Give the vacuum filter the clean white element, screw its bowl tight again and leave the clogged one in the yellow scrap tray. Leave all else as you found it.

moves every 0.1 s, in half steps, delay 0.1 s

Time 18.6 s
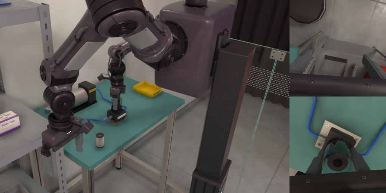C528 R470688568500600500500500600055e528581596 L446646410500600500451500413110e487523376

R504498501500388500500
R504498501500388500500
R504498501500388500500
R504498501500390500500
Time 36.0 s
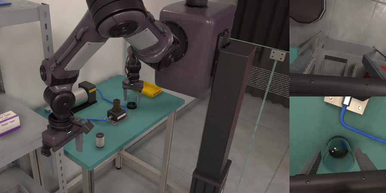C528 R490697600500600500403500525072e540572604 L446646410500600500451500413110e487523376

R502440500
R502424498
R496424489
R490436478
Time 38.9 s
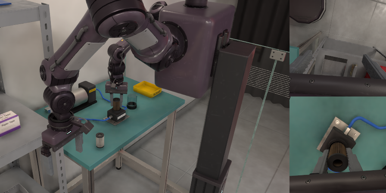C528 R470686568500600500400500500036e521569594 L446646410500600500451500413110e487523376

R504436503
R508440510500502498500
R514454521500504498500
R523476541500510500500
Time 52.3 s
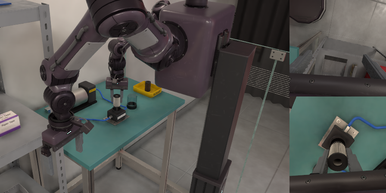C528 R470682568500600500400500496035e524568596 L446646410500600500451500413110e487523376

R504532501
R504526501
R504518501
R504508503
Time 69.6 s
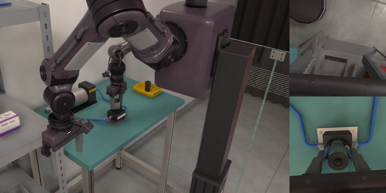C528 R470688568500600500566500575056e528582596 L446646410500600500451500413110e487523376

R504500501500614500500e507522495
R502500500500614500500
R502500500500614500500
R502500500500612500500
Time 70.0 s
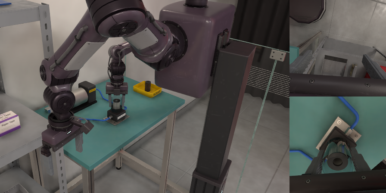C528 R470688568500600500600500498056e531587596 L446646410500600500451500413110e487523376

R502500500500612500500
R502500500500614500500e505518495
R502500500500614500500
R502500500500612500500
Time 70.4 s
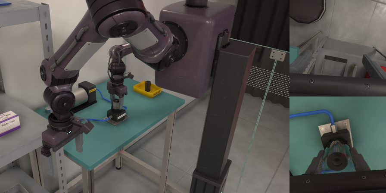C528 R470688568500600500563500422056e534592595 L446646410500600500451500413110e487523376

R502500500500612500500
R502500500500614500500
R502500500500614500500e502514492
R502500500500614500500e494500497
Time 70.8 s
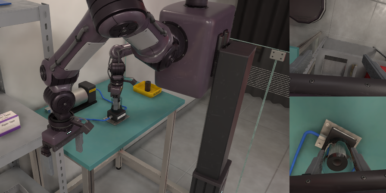C528 R470688568500600500481500402056e536597593 L446646410500600500451500413110e487523376

R502500500500604500500
R502500500500564500500
R502500500500522500500
hold
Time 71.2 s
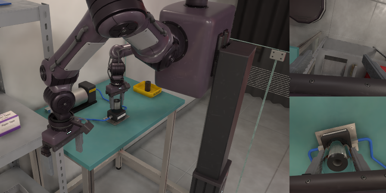C528 R470688568500600500428500431056e537599593 L446646410500600500451500413110e487523376

hold
R502498500500500500514
R502498500500492500512
R502498500500452500500
R504500501500410500500
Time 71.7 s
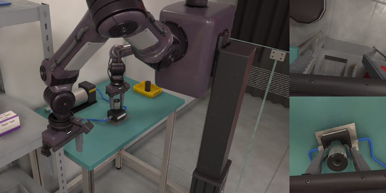C528 R470688568500600500429500429063e537599593 L446646410500600500451500413110e487523376

R504500501500390500500e486476508
R504498501500386500500
R502498500500386500500
R504500501500388500500
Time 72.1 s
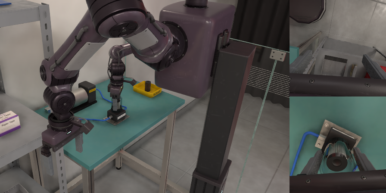C528 R470688568500600500499500400068e535594594 L446646410500600500451500413110e487523376

R502498500500388500500
R504498501500388500500e483474503
R502498500500386500500
R502498500500386500500
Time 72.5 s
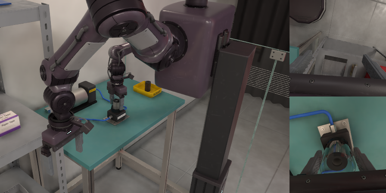C528 R470688568500600500576500435068e532589596 L446645410500600500451500413110e487523376

R504498501500388500500
R504498501500388500500e484472501
R502500500500388500500
R502500500500388500500
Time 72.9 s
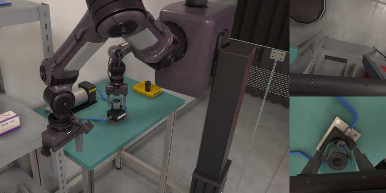C528 R470688568500600500599500516068e529584596 L446646410500600500451500413110e487523376

R504498501500388500500
R502498500498386502500
R502498500498386500500e482468497
R504498501500388500500
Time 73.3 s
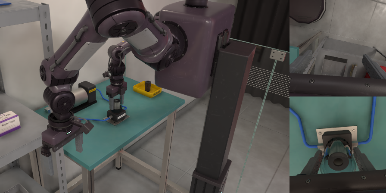C528 R470688568500600500551500586068e526579596 L446646410500600500451500413110e487523376

R502498500500388502500
R504500501500388500500
R504498501500388500500e487484493
R502498500500396500478e494492497
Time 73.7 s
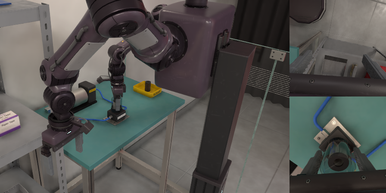C528 R470688568500600500467500594068e522572595 L446646410500600500451500413110e487523376

R502500502500434500500
R504500501500484500500
R504498501500546500500
R504498501500592500500
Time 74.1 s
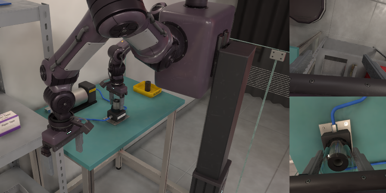C528 R470688568500600500426500568057e521571594 L446646410500600500451500413110e487523376

R504498501500610502500
R502498500500614500500
R502498500500614500500
R502498500500614502500
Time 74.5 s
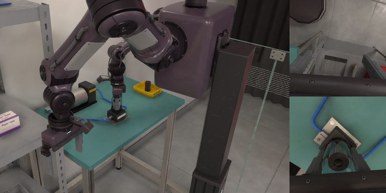C528 R470688568500600500495500600055e525577596 L446646410500600500451500413110e487523376

R502498500500612500500
R502498500500612500500
R502498500500614500500e509520498
R502498500500614500500
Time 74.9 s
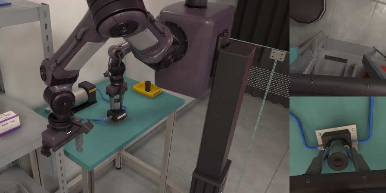C528 R470688568500600500573500568055e529584596 L446646410500600500451500413110e487523376

R502498500502612500500
R502498500502614500500
R502498500500614500500
R502498500500612500500
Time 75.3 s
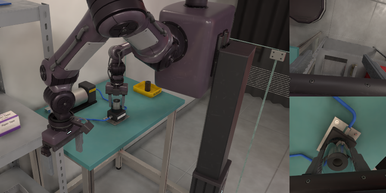C528 R470688568500600500599500487055e532589596 L446646410500600500451500413110e487523376

R502498500500612500500e503518493
R502498500500614500500
R502498500500614500500
R502498500500612498500
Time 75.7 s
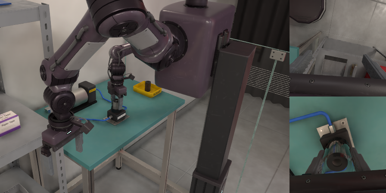C528 R470688568500600500554500416055e535594595 L446645410500600500451500413110e487523376

R502498500500612498500
R502498500500612500500e499512494
R502498500500614500500e494500497
R502498500500606500500
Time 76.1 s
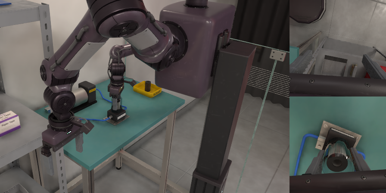C528 R470689568500600500471500404055e537598593 L446646410500600500451500413110e487523376

R504498501500566500500
hold
hold
hold
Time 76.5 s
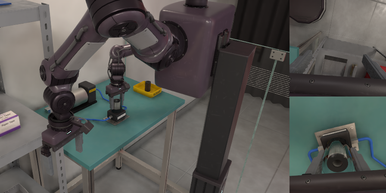C528 R470689568500600500428500431055e537599592 L446646410500600500451500413110e487523376

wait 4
R504498501500500500514
R504498501500494500513
R504498501500452500500
R504498501500408500500
R504498501500390500500e486474510
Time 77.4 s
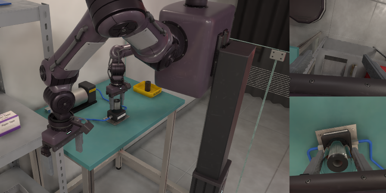C528 R470688568500600500440500420068e537599593 L446646410500600500451500413110e487523376

R502498500500388500500
R502498500500388500500
R504498501500386500500
R504498501500386500500
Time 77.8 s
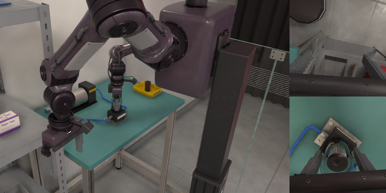C528 R471688568500600500520500402068e535594595 L446646410500600500451500413110e487523376

R502498500500386500500e481474503
R502498500500388500500
R502498500500388500500
R502500498500388500500
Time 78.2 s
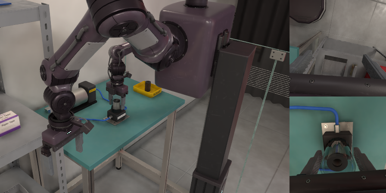C528 R471688568500600500588500453068e532588596 L446646410500600500451500413110e487523376

R504500501500386500500
R504498501500386500500e482470501
R504498501500388500500
R502498500500388502500
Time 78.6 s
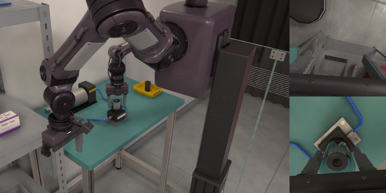C528 R471688568501600500593499538068e529583596 L446646410500600500451500413110e487523376

R502498500500388502500
R502498502500388500500
R504500501500386500500e475470491
R502500500500386500500
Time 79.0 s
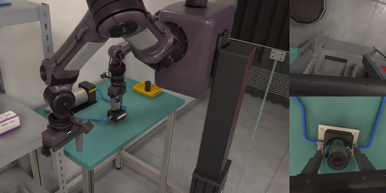C528 R471688568500600500531500595068e526577596 L446646410500600500451500413110e487523376

R502498500500388500500
R504498501500388500500e485484493
R504498501498396500481e494498497
R504498501498436500500
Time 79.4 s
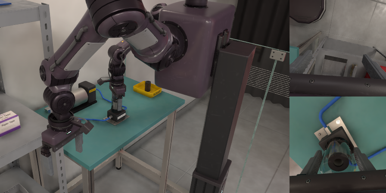C528 R471688568500600501447500585068e522571594 L446646410500600500451500413110e487523376

R504500503500478500500
hold
R502498500
hold
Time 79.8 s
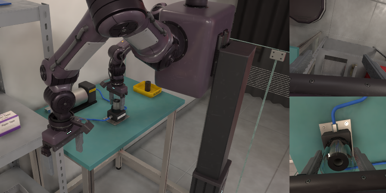C528 R471688568500600500425500566061e522571594 L446645410500600500451500413110e487523376

hold
hold
R502498498500500502493
R502498498500500502504
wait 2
R502498498500542500500
R502498498500584500500
